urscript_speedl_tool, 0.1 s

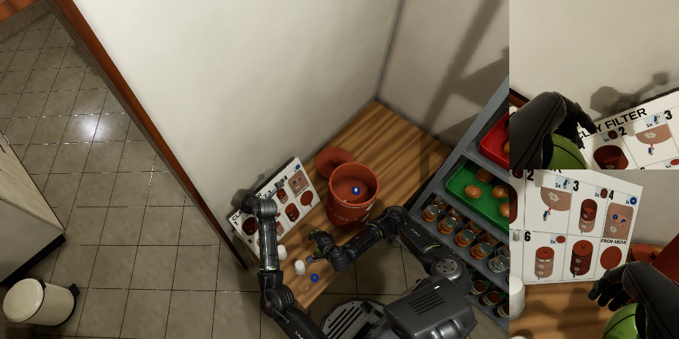R 62 1454 402, -26 96 1, -14 -5 99, 50, tips 15 14 124, 21 79 125, 4 79 125, -13 80 121, -28 82 109. L -151 1276 518, 12 99 7, 80 -6 -60, 30, tips 15 -16 124, 15 -77 125, 7 -44 74, -10 -40 66, -21 -39 59. Base. Camera 1645, -11 88 47, 99 13 0

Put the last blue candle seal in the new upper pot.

speedl(in_tool([-0.020, -0.169, 0.148, 0.16, -0.20, -0.40]), a=5) # right
rq_move(122) # right
set_thumb([0.000, 0.000, 0.000]) # right
set_index([0.000, 0.000, 0.000]) # right
set_middle([0.000, 0.000, 0.000]) # right
set_ring([0.000, 0.000, 0.000]) # right
set_little([0.000, 0.000, 0.000]) # right
speedl(in_tool([0.000, 0.000, 0.000, 0.00, 0.00, 0.00]), a=5) # left
rq_move(177) # left
set_thumb([0.000, 0.000, 0.000]) # left
set_index([0.000, 0.000, 0.000]) # left
set_middle([0.000, 0.000, 0.000]) # left
set_ring([0.000, 0.000, 0.000]) # left
set_little([0.000, 0.000, 0.000]) # left
set_base([0.000, 0.000, 0.00])
